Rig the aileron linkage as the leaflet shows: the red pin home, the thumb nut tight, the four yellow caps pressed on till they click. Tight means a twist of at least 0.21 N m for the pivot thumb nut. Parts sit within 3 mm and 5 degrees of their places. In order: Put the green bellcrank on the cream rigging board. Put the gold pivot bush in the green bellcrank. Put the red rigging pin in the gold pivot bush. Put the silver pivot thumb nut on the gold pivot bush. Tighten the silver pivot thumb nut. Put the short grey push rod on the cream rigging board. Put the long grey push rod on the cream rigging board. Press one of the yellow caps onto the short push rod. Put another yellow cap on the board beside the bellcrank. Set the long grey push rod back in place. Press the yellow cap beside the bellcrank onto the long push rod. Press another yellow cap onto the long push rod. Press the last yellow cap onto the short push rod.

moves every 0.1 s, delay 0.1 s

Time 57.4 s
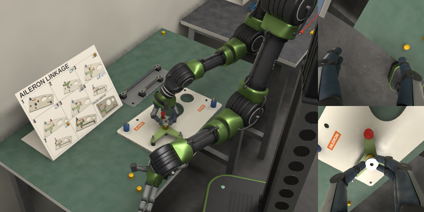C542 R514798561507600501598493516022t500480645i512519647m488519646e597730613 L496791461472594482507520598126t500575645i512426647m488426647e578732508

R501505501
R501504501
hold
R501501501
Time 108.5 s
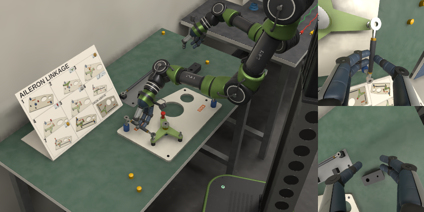C542 R545789687467592523582515555040t500471645i512528647m488528646e634734619 L489798555478593470446462425007t500514645i512490646m488490646e580733537

L499502501497499493500
L498502501
L500503500
L501504500
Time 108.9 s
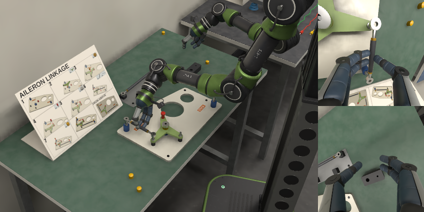C542 R545789687467592523582515555040t500471645i512528647m488528646e634734619 L488799556484593467444464425007t500514645i512490646m488490646e576731540

L502505499
L501506499500500500500
L501507499
L501507500
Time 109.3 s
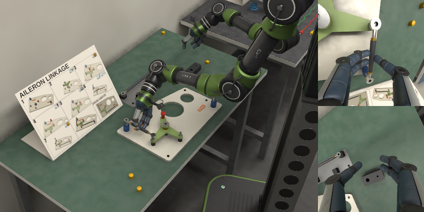C542 R545789687467591523582515555040t500471645i512528647m488528646e634734619 L489801556484593467444464425007t500514645i512490646m488490646e575731540

L501507500
L501506500
L501506499
L500504499
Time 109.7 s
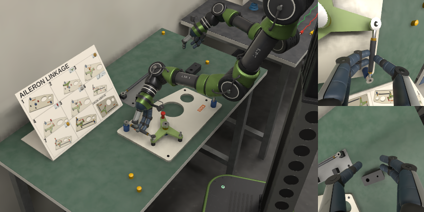C542 R545789687467592523582515555040t500471645i512528647m488528646e634734619 L489803556484593467444464425007t500514645i512490646m488490646e575731540

hold
hold
hold
L500499500t500494498i500506498m500505499
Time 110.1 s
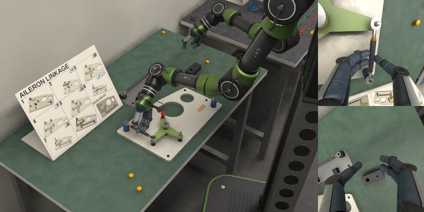C542 R545789687467591523582515555040t500471645i512528647m488528646e634734619 L488804556484593467444464425007t500514645i512490646m488490646e574731541

L499497501t500499500i500501500m500501500
L500488503501501500500t500501500i500499500m500499500
L500480507503504501500t500502500i500497500m500497500
L501477522510511503500t500504499i500496499m500496499
L502481538518519506500t500511500i500488500m500488500
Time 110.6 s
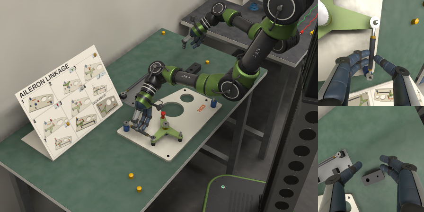C542 R544789687467592523582515555040t500471645i512528647m488528646e634734619 L488800558483594469442465426011t500516645i512488647m488488646e577732539

L502487552524527510500t500512500i500486500m500486500
L503493559525532512500
L502497564521536512500
L502499566515538511500t500501501i500497500
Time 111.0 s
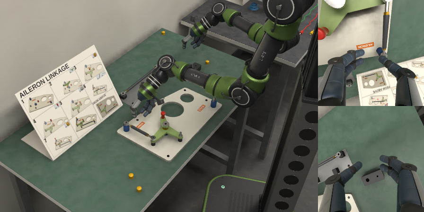C542 R545789687467591523582515555040t500471645i512528647m488528646e634734619 L488796573470595496427475437035t500527645i512475647m488475646e585734534

L501499569507540510500
L501500569499540509500
L500499571494540509500
L501500570491539508500
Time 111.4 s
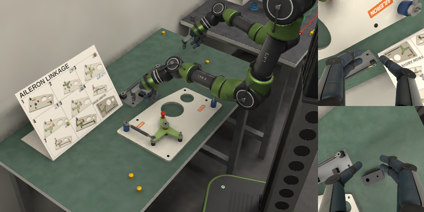C542 R545789687467592523582515555040t500471645i512528647m488528646e634734619 L488796597464591522409471472038t500528646i512473647m488473646e588734533

L501499571488538508500
L500499571486536508500
L500500572486533508500
L500503570488530508500
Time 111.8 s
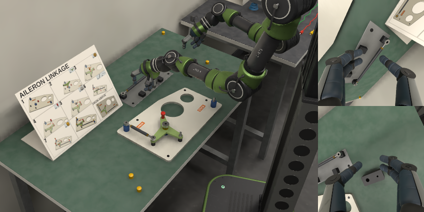C542 R545789687467592523582515555040t500471645i512528647m488528646e634734619 L488796624467591525411461523038t500528646i512473647m488473646e578730547

L500509560491524507500
L501515547494518506500
L501516528497511504500
L502513514499506502500
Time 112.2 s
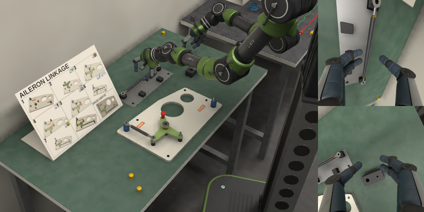C542 R545789688467592523582515555040t500471645i512528647m488528646e634734619 L487799644465591524424458550038t500528646i512473647m488473646e569724560

L501507503
L501503499
hold
hold
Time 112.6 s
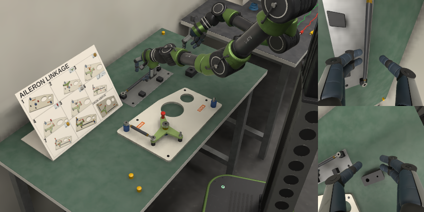C542 R545789687467591523582515555040t500471645i512528647m488528646e634734619 L487802646465591524426458553038t500528646i512473647m488473646e568722562

hold
L501507499t500494500i500505500m500505500
L501515499
L501519498t500494500i500505500
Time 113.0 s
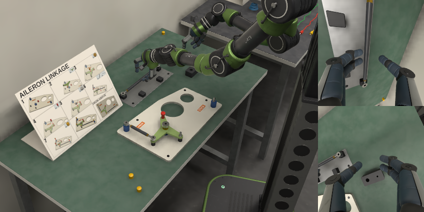C542 R545789687467592523582515555040t500471645i512528647m488528646e634734619 L487805646465591524426458553031t500524646i512476647m488476646e567721563

L501517498t500494500i500505500m500505500
L501511499t500494500i500505500
L502507499501501500500t500494500i500505500m500504500
Lt500494500i500505500m500505500
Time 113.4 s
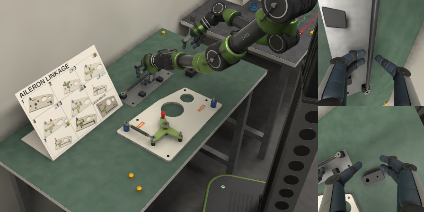C542 R545789687467592523582515555040t500471645i512528647m488528646e634734619 L487809646465590525427457553019t500517646i512481647m488481646e564718567

Lt500494500i500505500
Lt500494500i500505500m500505500
Lt500500499i500505500m500505500
Lt500501499i500501500m500505500
Lt500494498i500503499m500502499
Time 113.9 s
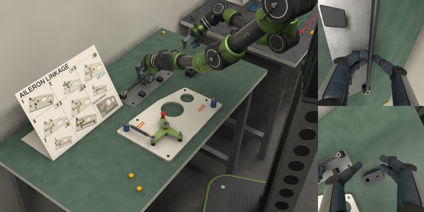C542 R545789687467592523582515555040t500471645i512528647m488528646e634734619 L487810646466590525427457553011t500514646i512486647m488486647e564718567

Lt500487496i500505498m500503498
Lt500483493i500509496m500507496
Lt500485494i500510496m500509497
Lt500487494i500511495m500510496
L501497498
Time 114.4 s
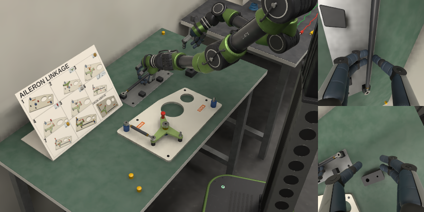C542 R545789687467592523582515555040t500471645i512528647m488528646e634734619 L487810646466590525427457553008t500511645i512486647m488486646e564718567

L501494498
L501488498i500511496
L502480497
L505473494501500500500
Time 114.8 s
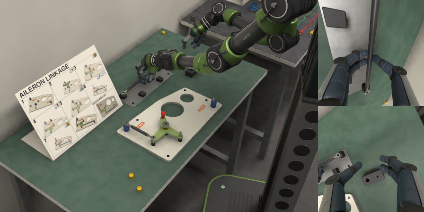C542 R545789687467592523582515555040t500471645i512528647m488528646e634734619 L487807646466590525427457553008t500511645i512486647m488486646e566721564

L511468488502500500500
L518466480504501499500
L529467468505501498500
L537470459505502497500
